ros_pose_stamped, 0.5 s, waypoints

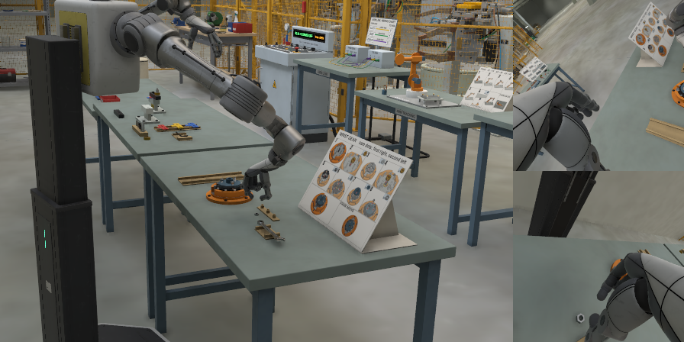R 405 -367 57, 0 0 -100, -39 92 0, 11, tips 17 31 122, 18 70 123, 7 47 80, -11 44 71. L 568 210 467, 0 0 -100, -64 77 0, 104, tips 9 10 133, 25 -112 135, 6 -113 135, -11 -113 131. Base. Camera -840 -1970 743, 59 76 -28, 79 -61 2
right_pose: {position: {x: 0.4054, y: -0.3666, z: 0.0572}, orientation: {x: -0.198, y: 0.980, z: -0.001, w: 0.002}}
right_gripper: {position: 0.0111}
right_thumb: {thumb_x: 0.0165, thumb_y: 0.0313, thumb_z: 0.1219}
right_index: {index_x: 0.0183, index_y: 0.0704, index_z: 0.1232}
right_middle: {middle_x: 0.0069, middle_y: 0.0468, middle_z: 0.0801}
right_ring: {ring_x: -0.0109, ring_y: 0.0435, ring_z: 0.0712}
left_pose: {position: {x: 0.5684, y: 0.2102, z: 0.4667}, orientation: {x: -0.341, y: 0.940, z: 0.002, w: 0.001}}
left_gripper: {position: 0.1037}
left_thumb: {thumb_x: 0.0088, thumb_y: 0.0099, thumb_z: 0.1331}
left_index: {index_x: 0.0249, index_y: -0.1125, index_z: 0.1348}
left_middle: {middle_x: 0.0065, middle_y: -0.1126, middle_z: 0.1353}
left_ring: {ring_x: -0.0114, ring_y: -0.1133, ring_z: 0.1313}
base: {forward: 0.0000, left: 0.0000, turn_left: 0.000}

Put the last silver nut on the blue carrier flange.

right_pose: {position: {x: 0.4048, y: -0.3682, z: 0.0030}, orientation: {x: -0.200, y: 0.980, z: -0.002, w: -0.001}}
right_gripper: {position: 0.0110}
right_thumb: {thumb_x: 0.0164, thumb_y: 0.0312, thumb_z: 0.1218}
right_index: {index_x: 0.0182, index_y: 0.0704, index_z: 0.1232}
right_middle: {middle_x: 0.0060, middle_y: 0.0468, middle_z: 0.0804}
right_ring: {ring_x: -0.0109, ring_y: 0.0435, ring_z: 0.0706}
left_pose: {position: {x: 0.5684, y: 0.2102, z: 0.4667}, orientation: {x: -0.341, y: 0.940, z: 0.001, w: 0.000}}
base: {forward: 0.0000, left: -0.0001, turn_left: 0.000}
